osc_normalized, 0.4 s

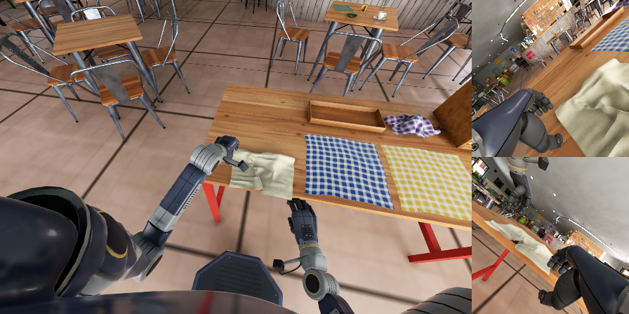R 352 -141 14, 63 13 -76, 75 16 65, 48, tips 15 16 124, 21 79 125, 4 79 125, -13 79 121, -27 81 109. L 512 114 87, 23 -4 -97, -96 15 -24, 53, tips 15 -14 125, 21 -81 125, 4 -83 125, -12 -82 122, -27 -84 109. Base. Head 12 54. Camera 103 15 661, 57 12 -81, 20 -98 0

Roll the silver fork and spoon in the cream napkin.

[0.107, 0.004, 0.008, 0.003, -0.011, 0.001, 0.02, 0.000, 0.000, 0.000, 0.000, -0.007, 0.000, 0.000, 0.000, 0.000, 0.000, 0.000, 0.000, 0.000, 0.000, 0.000, -0.209, -0.052, -0.089, -0.041, -0.167, -0.036, 0.00, 0.001, 0.000, 0.000, 0.000, 0.011, 0.000, 0.000, 0.007, 0.000, 0.000, 0.010, 0.000, 0.001, 0.015, 0.000, 0.000, 0.000, 0.000, 0.000, 0.000]
